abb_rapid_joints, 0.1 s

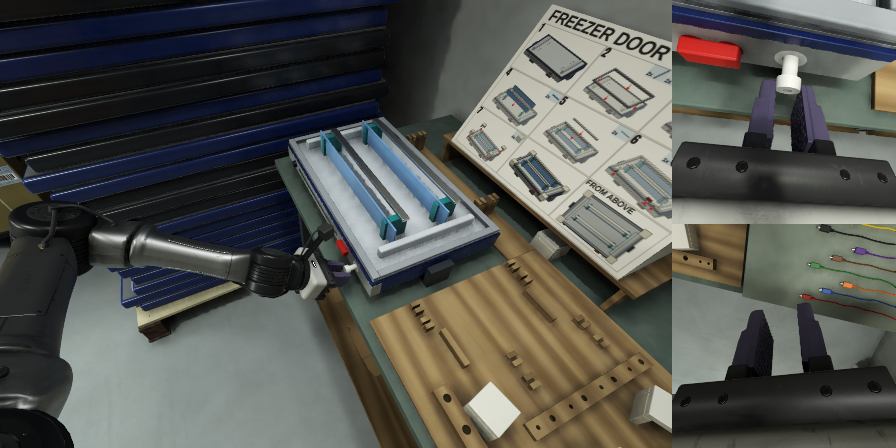R joints 122 78 -74 141 111 -104 66, 303 -321 383, 39 0 -92, -1 -100 0, 25. L joints 44 72 -73 120 -162 30 -122, 497 312 34, 75 -31 -58, -39 -92 0, 18. Torso joints 304. Base. Head 44 48. Camera 217 54 623, 48 46 -74, 69 -72 0
T_ROB_R: MoveAbsJ [122.0,77.6,-73.8,140.6,110.9,-104.2,66.1], vmax, fine, tool0;
T_ROB_R: g_MoveTo 25.3;
T_ROB_L: MoveAbsJ [44.3,72.4,-73.2,120.1,-162.0,30.4,-121.6], vmax, fine, tool0;
T_ROB_L: g_MoveTo 17.8;
Set_torso [303.8];
Set_base [0.0,0.0,0.0];
Set_head [43.6,48.1];

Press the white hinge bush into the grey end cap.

T_ROB_L: MoveAbsJ [44.3,72.3,-73.1,119.8,-162.1,30.1,-121.6], vmax, fine, tool0;
T_ROB_L: g_MoveTo 0.0;
Set_base [0.0,-0.1,0.0];
Set_head [43.5,48.1];
